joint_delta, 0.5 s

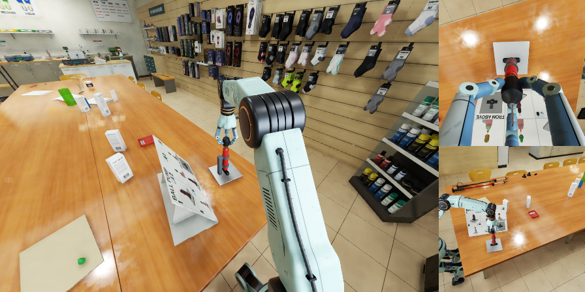R joints 31 24 68 6 78 -167, 481 -273 235, 0 0 -100, -71 71 0, 29, tips 0 -23 146, 20 10 146, -20 12 146. Torso joints 155. Base. Camera 48 152 650, 61 -53 -59, -66 -75 0

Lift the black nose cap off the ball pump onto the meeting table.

R502500472500529501485t500513494i482488490m518491491 B500500500
